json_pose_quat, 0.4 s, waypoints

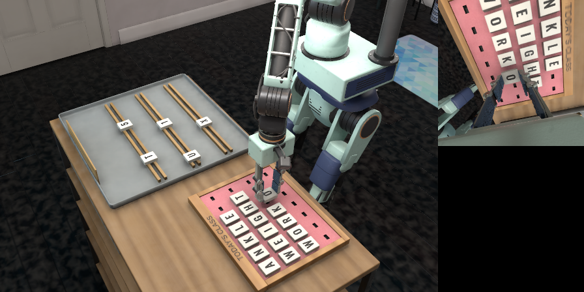R 438 280 65, 0 0 -100, 100 0 0, 41. Base. Camera 976 943 957, -38 -65 -66, -85 52 -1
{"arm": {"position": [0.438, 0.280, 0.065], "rotation": [0.001, -0.708, -0.706, 0.000], "gripper": 0.041}, "base": [0.000, 0.000, 0.000]}

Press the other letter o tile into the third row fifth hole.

{"arm": {"position": [0.438, 0.279, 0.047], "rotation": [0.000, -0.708, -0.706, 0.000], "gripper": 0.030}}
